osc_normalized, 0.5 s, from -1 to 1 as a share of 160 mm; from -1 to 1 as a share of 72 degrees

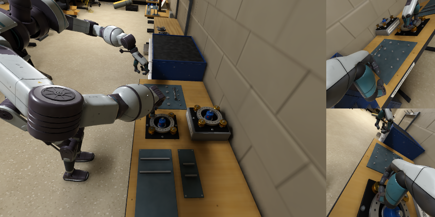R 692 -101 851, 0 -2 -100, 19 98 -2, 0, tips 24 43 133, 27 70 136, 9 56 79. L 603 293 904, 0 0 -100, -91 42 0, 9, tips 24 -37 133, 27 -79 135, 8 -54 93. Base. Camera 655 -836 1554, 10 74 -66, 99 -6 8

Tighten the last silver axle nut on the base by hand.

[-0.004, -0.017, -0.001, -0.001, -0.001, -0.316, 1.00, 0.000, 0.000, 0.000, 0.000, 0.000, 0.000, 0.000, 0.000, 0.000, 0.000, 0.000, 0.000, 0.000, 0.000, 0.000, 0.85, 0.000, 0.000, 0.000, 0.000, 0.000, 0.000, 0.000, 0.000, 0.000, 0.000, 0.000, 0.000]
